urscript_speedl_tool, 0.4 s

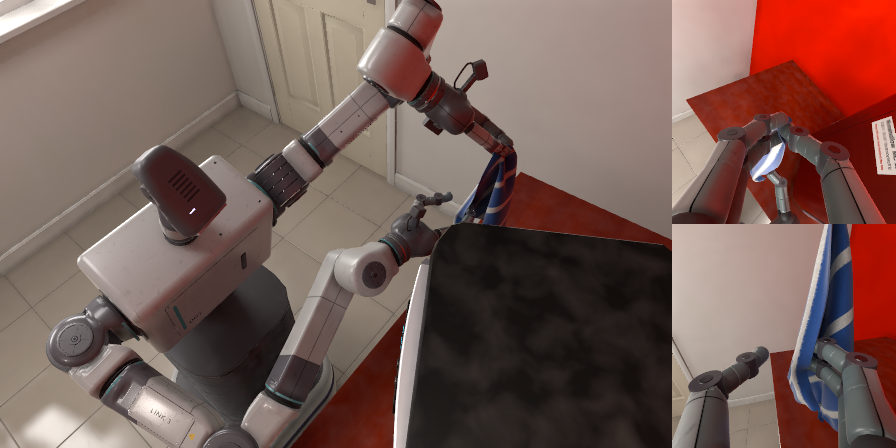R 163 721 599, 77 7 63, 63 0 -77, 33, tips 0 -25 145, 12 25 146, -12 25 146. L 217 565 587, 76 64 -14, 8 -30 -95, 0, tips 0 3 146, 12 -4 146, -12 -5 148. Camera 1868, -7 78 62, 100 9 0

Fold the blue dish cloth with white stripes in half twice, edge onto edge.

speedl(in_tool([0.000, 0.000, 0.000, 0.00, 0.00, 0.00]), a=5) # right
rq_move(202) # right
set_thumb([0.000, -0.017, 0.009]) # right
set_index([0.000, 0.014, 0.007]) # right
set_middle([0.000, 0.014, 0.007]) # right
speedl(in_tool([0.050, 0.022, -0.030, 0.00, 0.00, 0.00]), a=5) # left
rq_move(255) # left
set_thumb([0.000, 0.000, 0.000]) # left
set_index([0.000, 0.000, 0.000]) # left
set_middle([0.000, 0.000, 0.000]) # left
